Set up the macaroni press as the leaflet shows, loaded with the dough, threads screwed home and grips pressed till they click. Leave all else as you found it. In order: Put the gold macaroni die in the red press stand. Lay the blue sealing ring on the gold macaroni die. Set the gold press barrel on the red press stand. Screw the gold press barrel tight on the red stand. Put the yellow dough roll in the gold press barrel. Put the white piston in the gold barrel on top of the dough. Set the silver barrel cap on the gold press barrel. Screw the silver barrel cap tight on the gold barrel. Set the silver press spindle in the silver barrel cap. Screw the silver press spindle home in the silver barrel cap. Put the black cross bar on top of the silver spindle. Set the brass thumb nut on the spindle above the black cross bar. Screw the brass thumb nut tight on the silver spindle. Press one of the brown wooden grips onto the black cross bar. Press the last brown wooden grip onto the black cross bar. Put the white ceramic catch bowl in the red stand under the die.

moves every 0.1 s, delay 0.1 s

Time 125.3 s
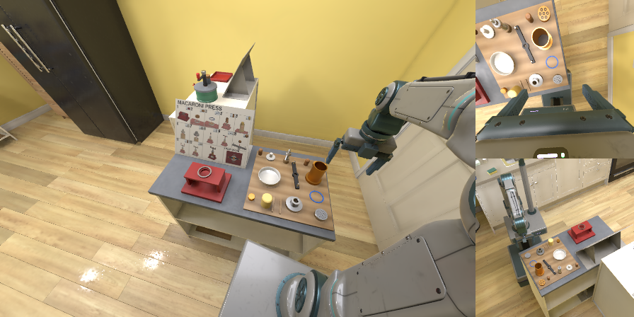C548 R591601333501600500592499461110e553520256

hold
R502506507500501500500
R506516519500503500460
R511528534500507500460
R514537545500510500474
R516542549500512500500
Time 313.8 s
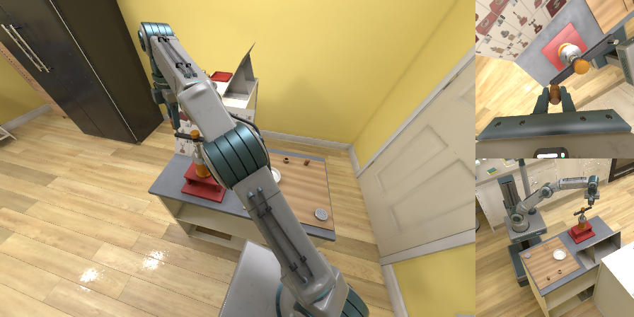C548 R447582362491599492562499422022e498551298

hold
R501501499
R501502499
R501503499
R500505500
R500506500
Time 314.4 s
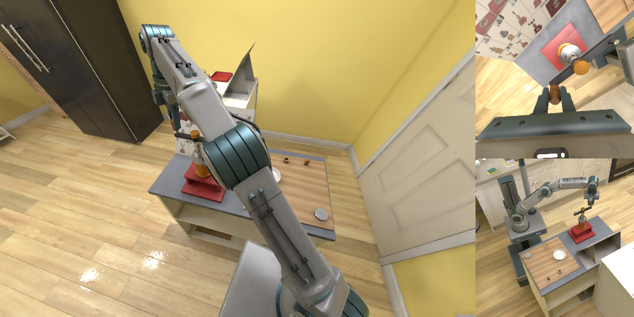C548 R447583361491599492562499422022e499550297

R500506500
R500505500
R500505500
R500506500
R500506499
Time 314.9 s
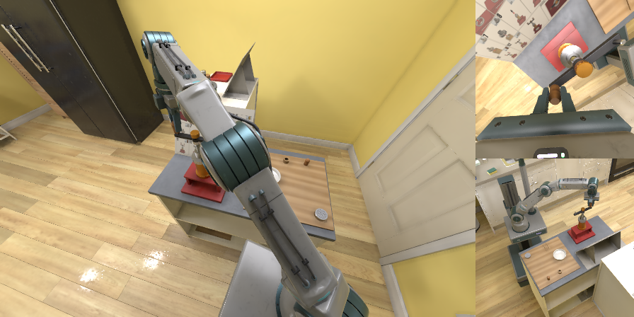C548 R447586361491599492562499422022e499549296

R500505499
R500504499
R500503500
hold
hold
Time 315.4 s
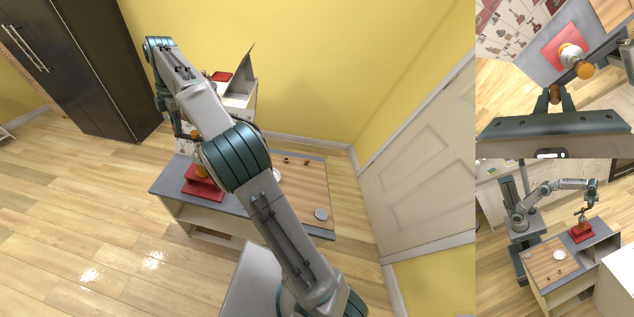C548 R446588361491599492562499422022e499548295

R501501500
R501498500
R501496500
R501496500
hold
hold
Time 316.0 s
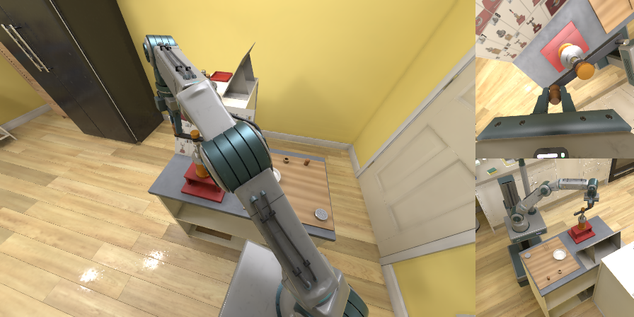C548 R447587361491599492562500422022e499548295

R500500500
hold
hold
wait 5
R500500500500500500515
R500500500500500500514
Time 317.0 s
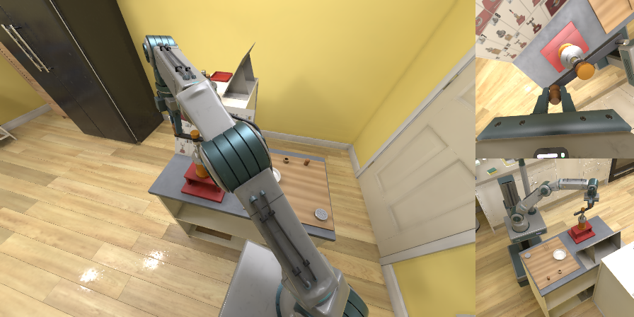C548 R447588361491599492562499422022e499549295

hold
hold
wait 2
R501484499
R503469499
R514470501
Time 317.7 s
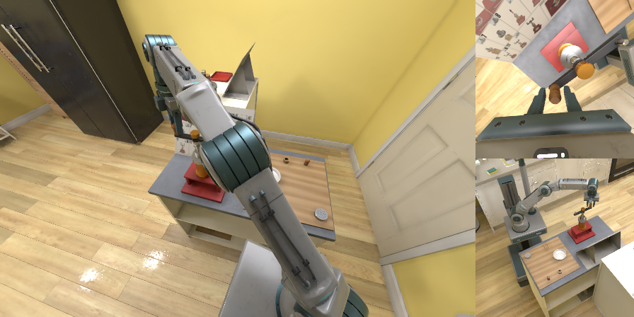C548 R447585361491599492562499422036e499549296

R527482504500499500500
R543494507
R556504509500499499500
R562514510501498499500
R563520511501498499503
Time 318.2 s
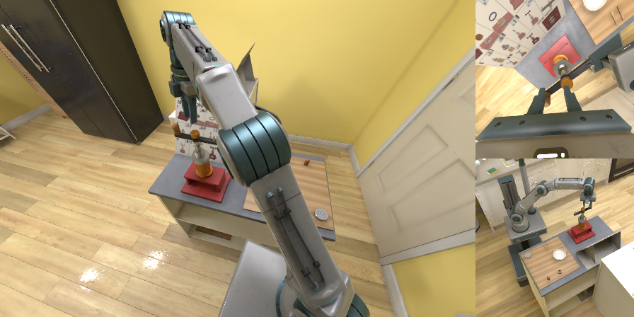C548 R463578364492599492563499422036e507542294

R562523511501498498500
R561525512501498498500
R559526511501497499500
R560527510501497499500
R559528510501498498500e513496500
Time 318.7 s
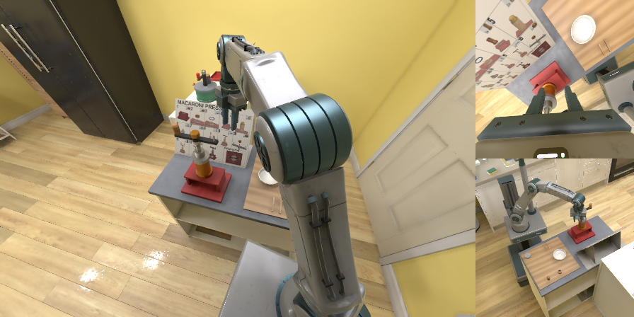C548 R496590370494600494566500425039e520534289

R558529510501498498500
R557529510502498498500
R557529511502498498500
R557529511501498499500
R557530511501498499500
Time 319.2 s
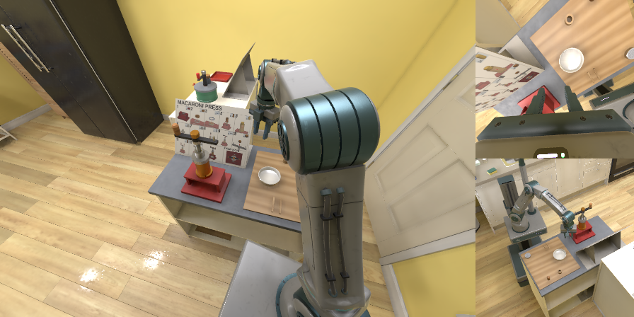C548 R526606376496600496569500428039e528533292

R559531511501498498500
R559531511502497498500
R559531511
R559531510501498499500
R559531509502498498500e519516523
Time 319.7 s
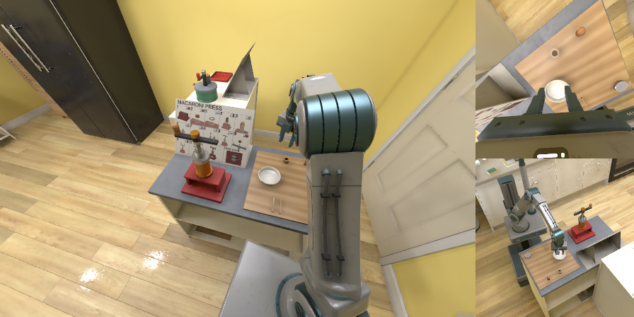C548 R557622382498600498572499431039e537538302

R557532508502498499500e520517523
R553532507501498499500
R548531508
R535527507501499499500
R523523504
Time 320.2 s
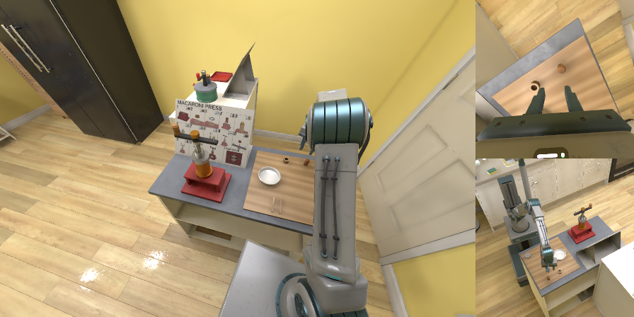C548 R585639387500600499575499434039e548547315

R511519501
R504517500
R500512500
R500507500
R500504500
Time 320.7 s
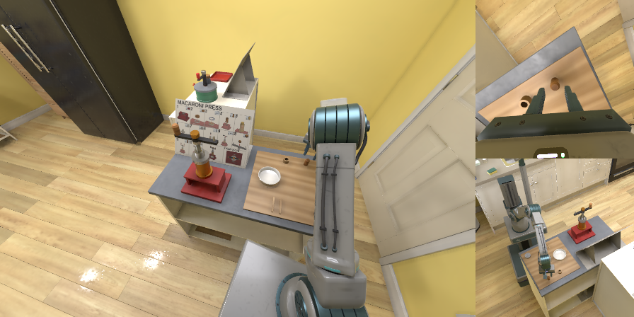C548 R592649388501600500575500434039e552552319

hold
hold
R500500499
hold
R500500500
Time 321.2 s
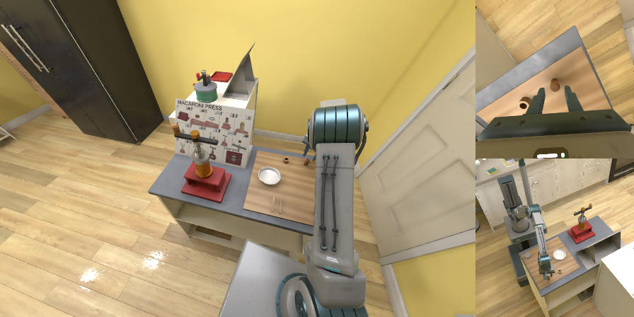C548 R592650388501600500575499434039e552552320

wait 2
R500506499
R499512498
R500518499
R500519500
R501517500
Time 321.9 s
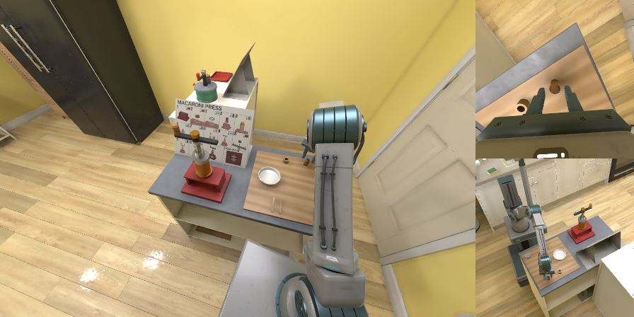C548 R592654387501600500575499434039e552554321

R500513500
R500508500
R500505500
R500503500
hold
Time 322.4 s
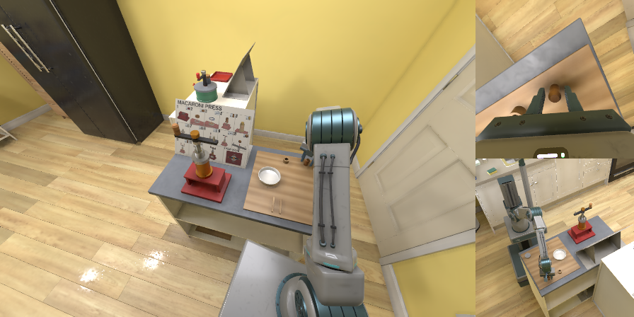C548 R592661387501600500575499434039e553557323

hold
R500499500500500500472
hold
R500500500
hold
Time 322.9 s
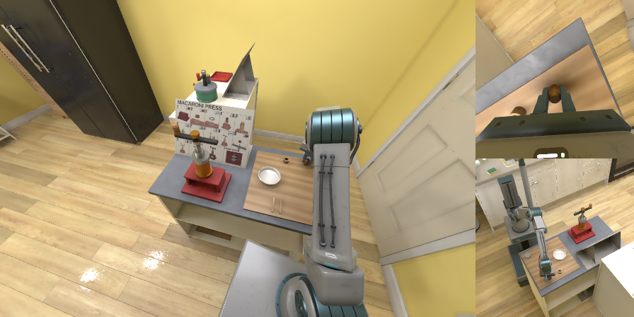C548 R592661388501600500575499434022e553557323

hold
hold
R496486499
R489471497
R475459492
R462456488
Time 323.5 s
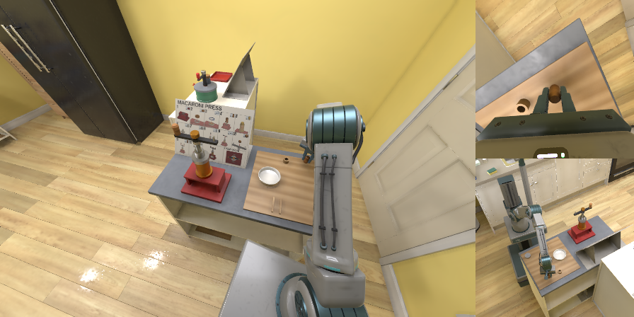C548 R589653387501600500575500434022e551553320

R455456486e473472470
R453457486499499500500e474475469
R452460485e478476468
R451460484499499500500e481477467
R451461484500498500500e484480467
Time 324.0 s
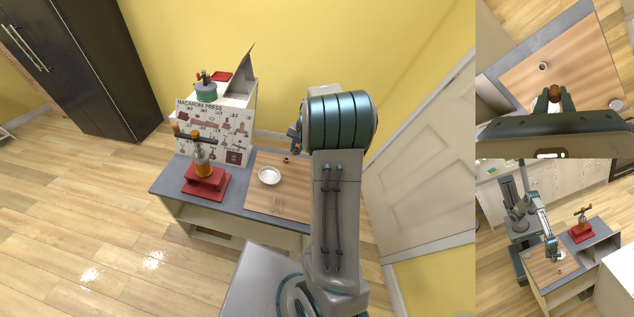C548 R565631379501600500576499435022e539539304

R450462485e487483469
R449462485e489485471
R449462485499499501500
R449463484
R449464483
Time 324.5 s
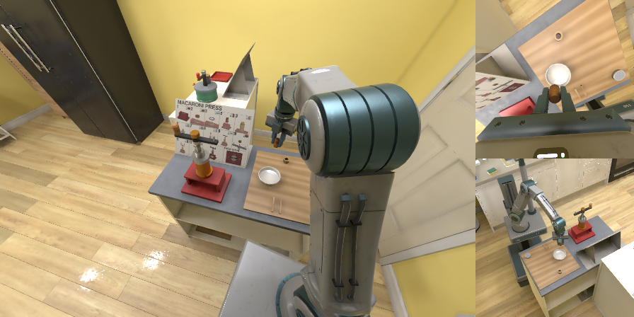C548 R538610371501600500577499436022e532530288

R448464482500499500500
R447465483500498500500
R446465483
R445465483
R444466483500499500500
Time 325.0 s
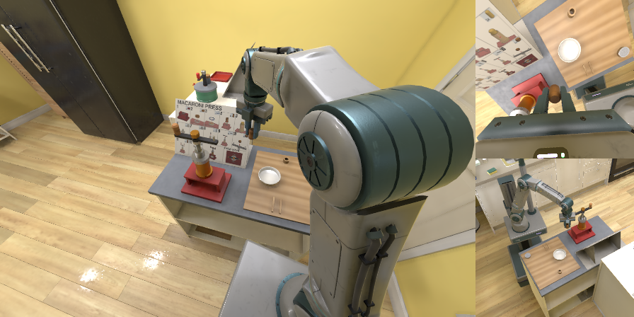C548 R510591361501600500578499438022e529526277

R445467484
R449471486499499501500
R456476487499499501500
R468487490
R480498493
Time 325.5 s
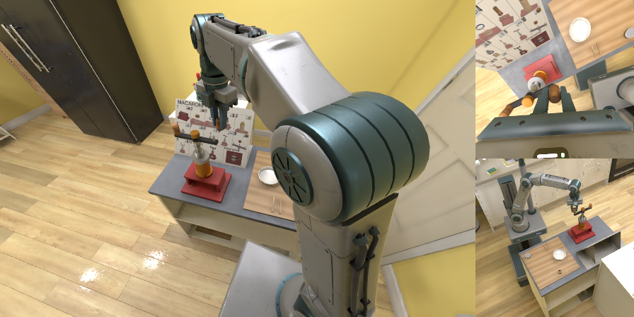C548 R484576353501600500579499439022e523527276

R491508497
R497513499
R500511500
R500507500
R500504500
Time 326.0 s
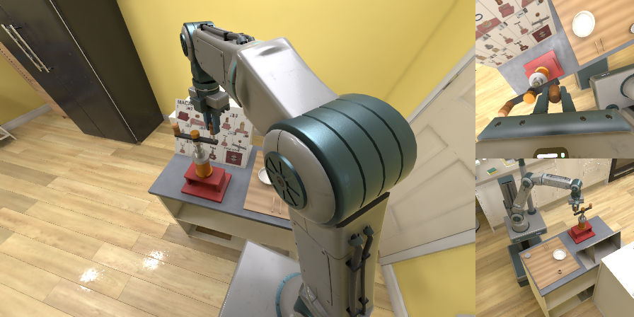C548 R481580352500600499579499439022e521528276

hold
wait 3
R500501499
R499503499
R499505499
R500506500
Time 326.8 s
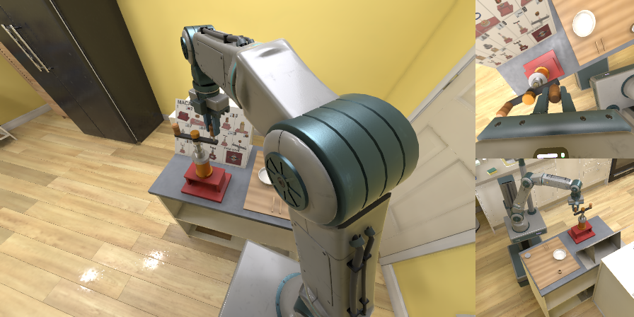C548 R480582352500600499579499439022e521528276

R500506500
R500505500
R500505500
R500506500e497500497
R500506500
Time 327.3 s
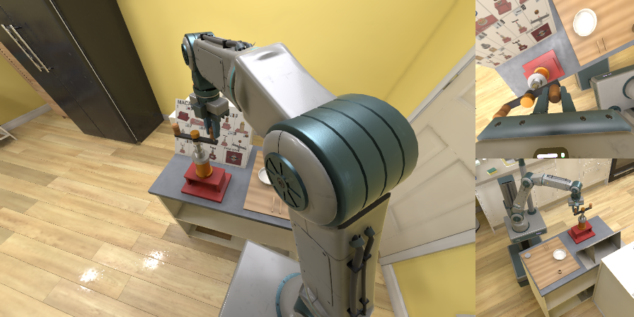C548 R480585352500600499579499439022e521528275

R500506500
R501506500
R501506500
R500504500
hold
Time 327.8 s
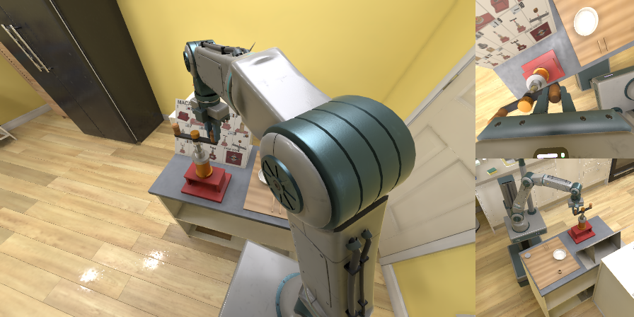C548 R480588352500600499579499439022e520528275

hold
R500498500
R499495500
hold
hold
hold
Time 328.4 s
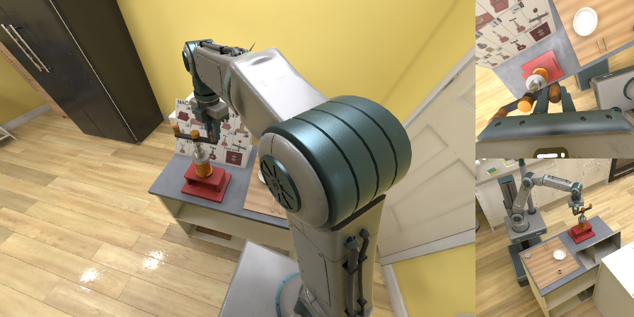C548 R480588352501600499579498439022e520528275

R500500500500500500500
hold
hold
hold
R500499499500500500514
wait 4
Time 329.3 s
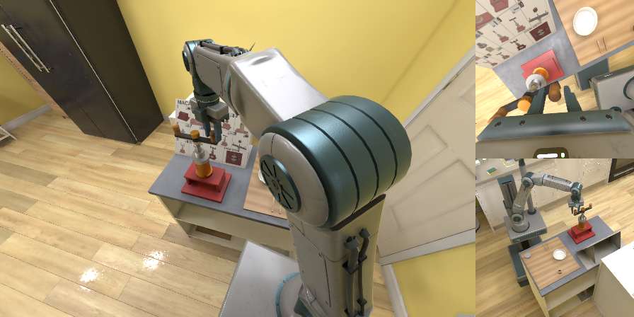C548 R480588352501600499579498439036e520528275

hold
R502484501501500500500
R504469503
R512467505501499500500
R521480508500498499488
R533502512500497497500
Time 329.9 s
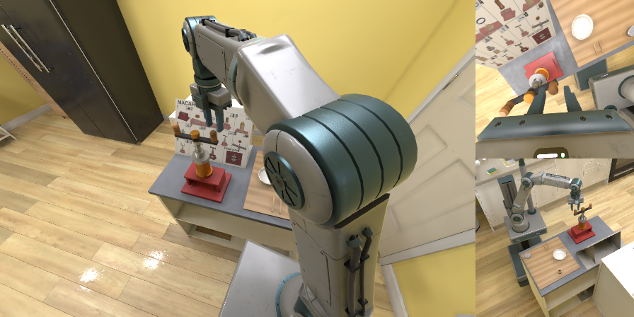C548 R483577353501600500580499440035e521528276

R540523515500497497500
R543539515500496497500
R542547515501496497500
R539551514501497496500
R536552514501497496500
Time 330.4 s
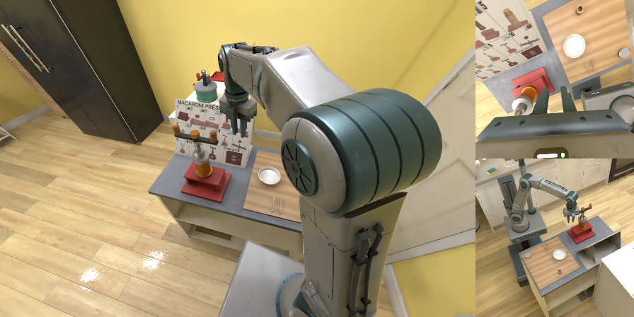C548 R504593361506600501583495445024e525527277

R534554514501496497500
R533556513501496497500
R531558512501497497500e492511519
R529559512501497497500
R525558511501497497500
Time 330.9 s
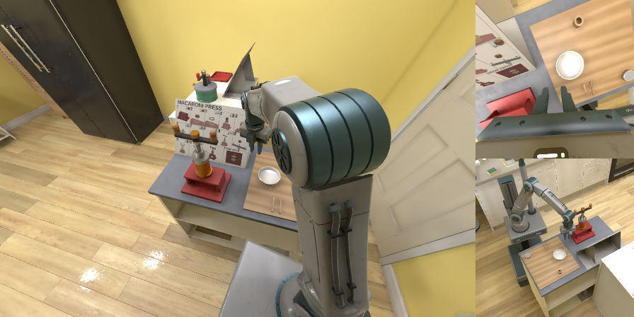C548 R521623368512599502586491450024e524530285

R521556509501497497500
R513549505
R507539502501499499500
R503527500
R500518499
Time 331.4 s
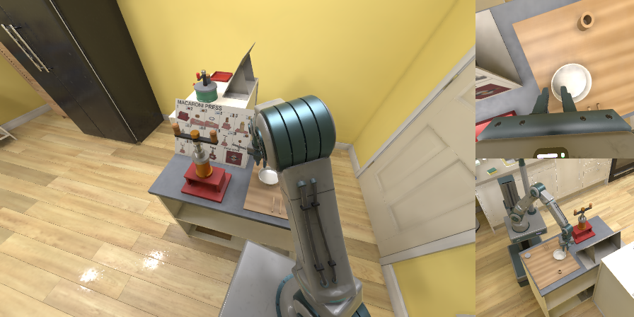C548 R529648372516599504588488453024e520538298

R499511500
R500508500
R500504500
R499502500
hold
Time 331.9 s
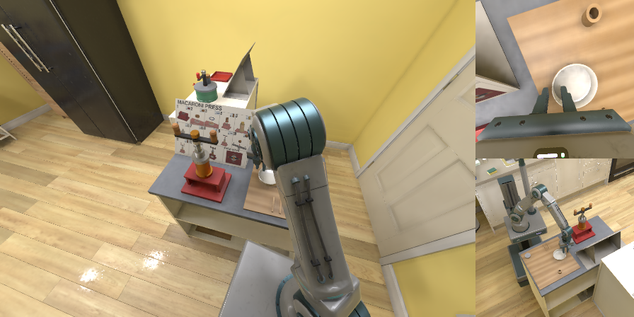C548 R529653372516599504588488453024e519541300

hold
hold
R500505498
R499511497
R499515497
R500514498
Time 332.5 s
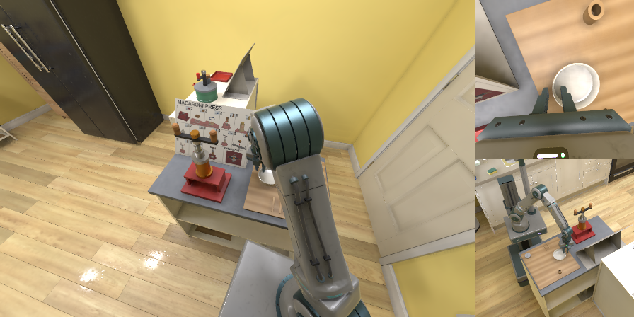C548 R529655371516599504588488453024e519541301

R500510499
R500506500
hold
hold
R500500500500500500476
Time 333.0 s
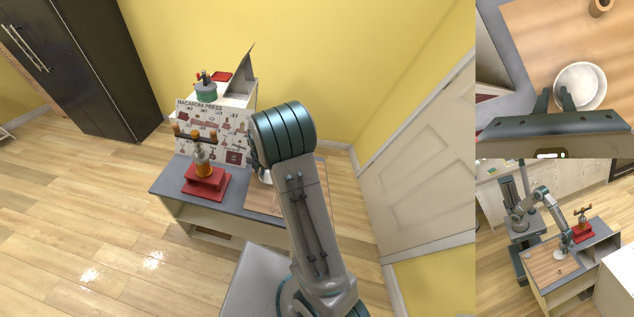C548 R528660371516599504588488453024e518543303

hold
hold
hold
hold
hold
R501488497
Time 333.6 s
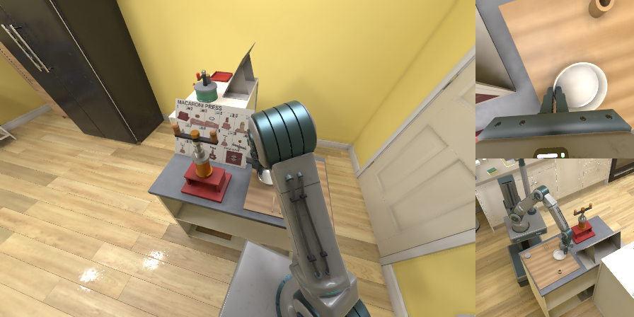C548 R528660371516599504588488453005e518543303

R501477491
R503476475500499500500
R503484459500497500500
R498492449500495500500
R489497446499495500500
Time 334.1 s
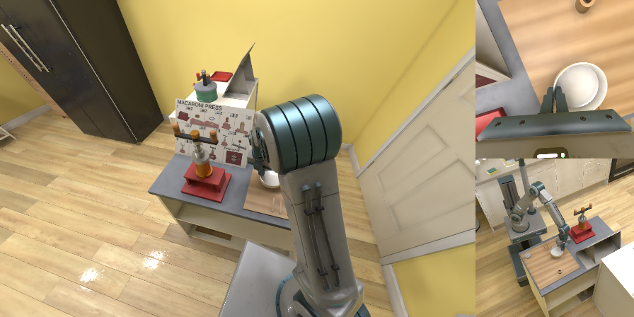C548 R529652361515599505589489455005e521535293

R472500454499495499500
R457500465499494499500
R444500473499494500500e481499481
R438499478500494500500
R436499480500495500500
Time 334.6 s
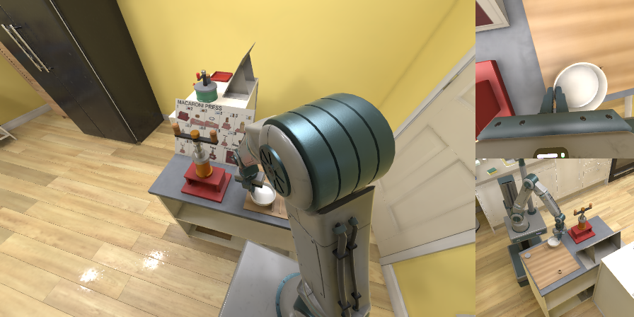C548 R513651339515599506593488464005e519529278

R437499482500496500500
R440500485500497500500
R442501489
R447502495
R451502500
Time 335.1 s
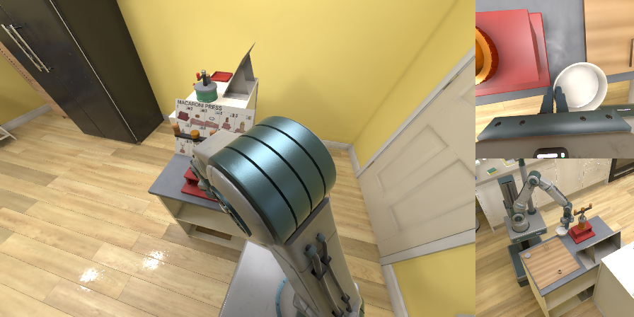C548 R481651331515599507595488470005e506533273

R456502503
R461502505
R465502508
R467501511
R469502514
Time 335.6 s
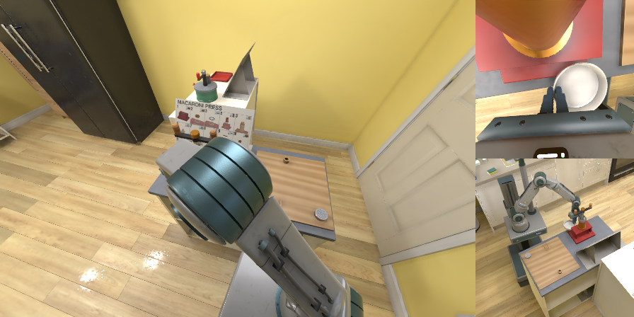C548 R458653332515599507595488470005e494541275

R474503517
R485503522
R495503526
R502504523
R504506516
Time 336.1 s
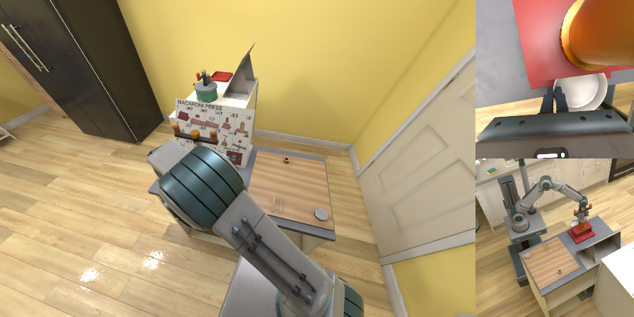C548 R447654342515599507595488470005e487550282

R503506509
R501505504
R500504501
hold
hold
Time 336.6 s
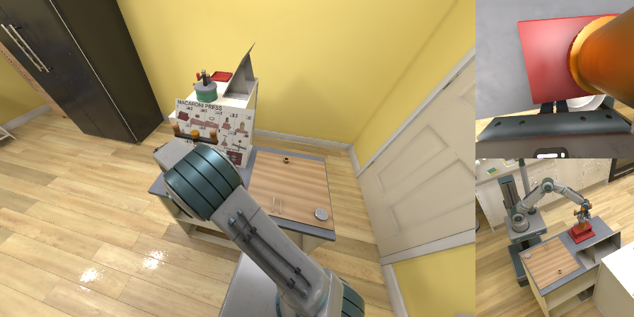C548 R448657347515599507595488470005e486553286

hold
R501500500500500500515
hold
hold
hold
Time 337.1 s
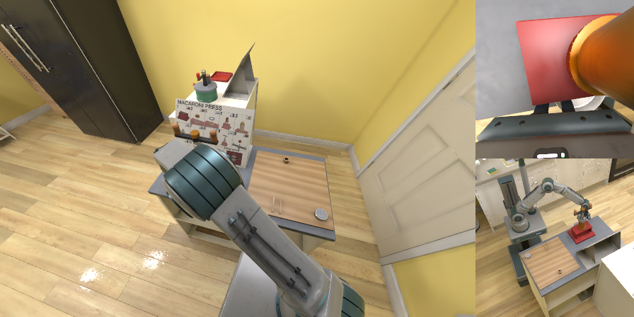C548 R448658347515599507595488470020e486553286

R499494499
R498484498
R500480492e504489488
R505484483501500501500
R509492474502500501500
R512497468503499502500
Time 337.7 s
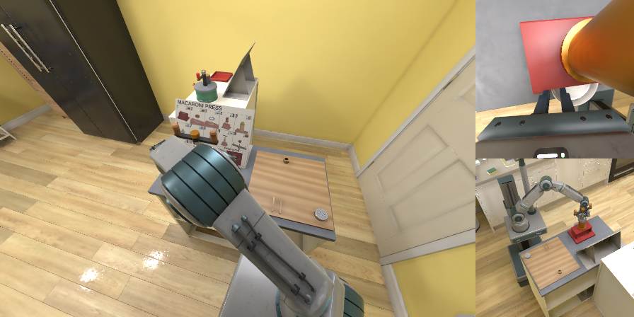C548 R448651344514599508595489470020e488548281

R512501466504499502500
R512503467504500502500
R509509475504500502500
R505517486504499502500
R503519500504499502500
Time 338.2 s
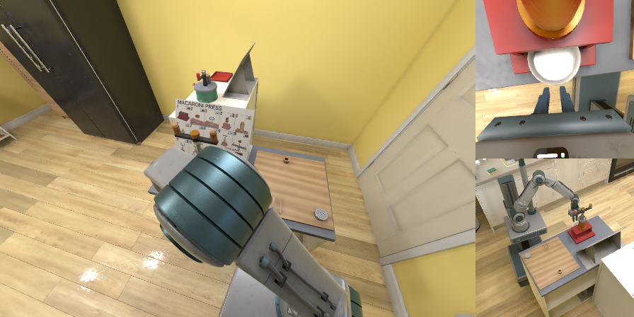C548 R454652328510598515595495471020e494539270

R504514512503500502500
R507507521503500502500
R507502524
R507500523
R506500522
